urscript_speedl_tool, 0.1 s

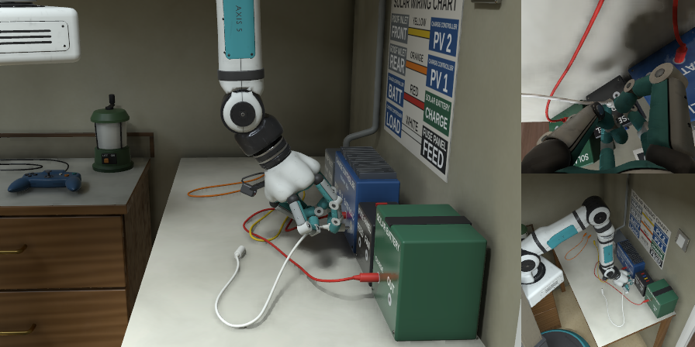R 113 382 988, 57 82 3, 82 -57 5, 25, tips 0 28 100, 26 -8 108, 11 12 145, -12 12 145, -25 -8 109. Base. Camera 456, 0 28 96, 100 0 0

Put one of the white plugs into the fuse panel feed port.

speedl(in_tool([0.003, -0.028, 0.096, 0.00, 0.00, 0.00]), a=5)
rq_move(238)
set_thumb([0.000, 0.000, 0.000])
set_index([0.000, 0.000, 0.000])
set_middle([0.000, 0.000, 0.000])
set_ring([0.000, 0.000, 0.000])
set_little([0.000, 0.000, 0.000])
set_base([0.000, 0.000, 0.00])
